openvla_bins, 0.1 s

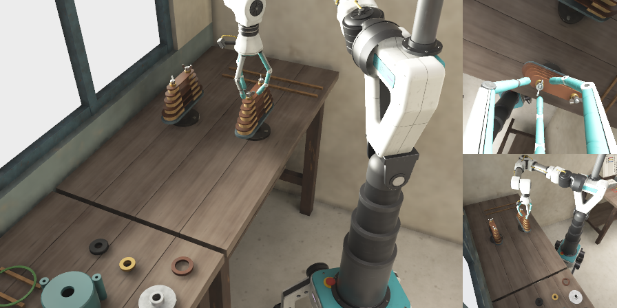R 56 -203 1610, 2 78 63, 55 -54 64, 48, tips 0 -30 199, 26 15 199, -27 15 199. Base. Camera 1051, -3 -78 -63

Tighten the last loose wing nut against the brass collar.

129 124 133 128 128 128 70 128 128 128 128 128 128 128 128 128 128 128 128
